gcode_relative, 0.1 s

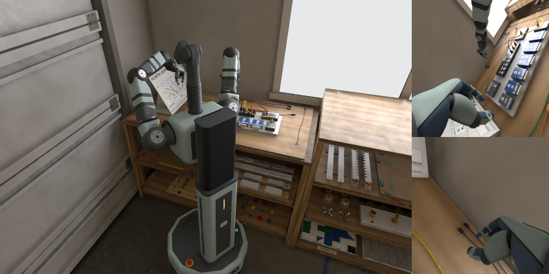R 467 -591 155, 13 5 -99, 60 -80 4, 11, tips 13 23 104, 13 57 105, 6 37 62, -8 34 55. L 456 -167 328, 0 0 -100, -30 95 0, 13, tips 13 -21 104, 13 -57 105, 5 -37 62, -9 -34 55. Base. Camera -857 584 996, 66 -47 -58, -59 -81 -3

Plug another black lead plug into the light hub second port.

T1 G91 G1 X5.7 Y-7.1 Z-4.0 A2.2 B-3.0 C-0.3 S10.9
T2 G91 G1 X0.0 Y0.0 Z0.0 A0.0 B0.0 C0.0 S13.4
